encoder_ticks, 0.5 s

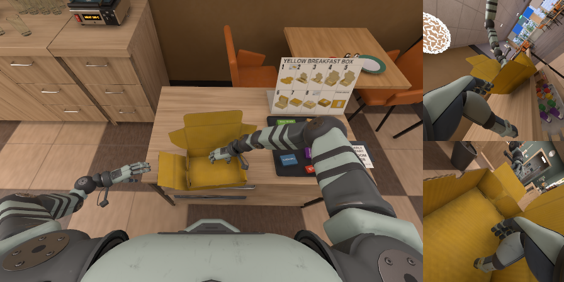R joints 78 17 41 74 2 -15 -109, 452 -42 775, 0 0 -100, 5 100 0, 62, tips 13 2 104, 18 77 105, 3 76 105, -11 77 102. L joints 40 58 59 58 -64 -51 -96, 373 306 819, 26 -57 -78, -33 71 -62, 81, tips 13 10 103, 18 -88 105, 4 -90 105, -11 -90 102. Torso joints 837. Base. Head 0 60. Camera 122 2 1554, 50 0 -87, 0 -100 0
2938,2238,2513,2892,2068,1878,810,62,13,2,104,18,77,105,3,76,105,-11,77,102,2502,2709,2722,2704,1321,1471,961,81,13,10,103,18,-88,105,4,-90,105,-11,-90,102,837,0,0,2048,2048,2730

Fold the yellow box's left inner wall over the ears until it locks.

2868,2197,2509,2784,2045,1849,805,62,12,2,104,17,77,105,3,77,105,-11,77,102,2401,2652,2847,2592,1300,1416,1004,80,12,11,103,18,-89,105,4,-90,105,-11,-90,102,837,0,0,2048,2048,2730
